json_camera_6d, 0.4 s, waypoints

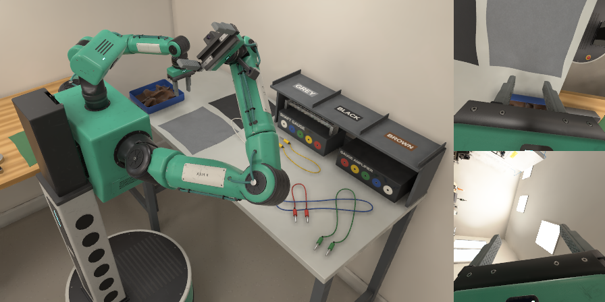R -62 -239 890, -48 14 -86, 68 -55 -47, 110. L -195 -265 1724, 0 77 64, -77 41 -49, 52. Base. Camera 1891, 0 -77 -64
{"right": {"position": [-0.062, -0.239, 0.890], "rotation": [0.546, 0.820, -0.172, 0.683, -0.555, -0.475], "gripper": 0.110}, "left": {"position": [-0.195, -0.265, 1.724], "rotation": [0.636, 0.493, -0.594, -0.772, 0.405, -0.490], "gripper": 0.052}, "base": [0.000, 0.000, 0.000]}

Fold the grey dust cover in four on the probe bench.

{"right": {"position": [-0.020, -0.239, 0.926], "rotation": [0.577, 0.815, 0.049, 0.786, -0.538, -0.304], "gripper": 0.110}, "left": {"position": [-0.195, -0.264, 1.724], "rotation": [0.636, 0.493, -0.594, -0.772, 0.405, -0.490], "gripper": 0.052}, "base": [0.000, 0.000, -0.001]}
